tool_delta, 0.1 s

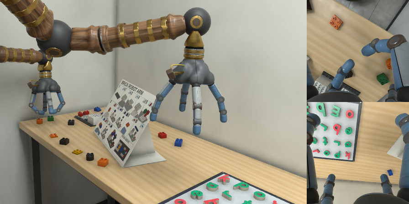R 123 272 891, 0 100 0, -9 0 100, 195, tips 0 -110 179, 109 0 179, 0 109 179, -109 0 179. L -498 460 1436, 10 97 -22, -90 0 -43, 29, tips 0 24 163, 146 0 157, 0 -24 163, -146 0 157. Base. Camera 540, 1 25 97, 100 -5 0

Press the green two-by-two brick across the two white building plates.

R499500500t500500500 L495489514500500500499t500500501i501500500m500500500r500500500 B500500500
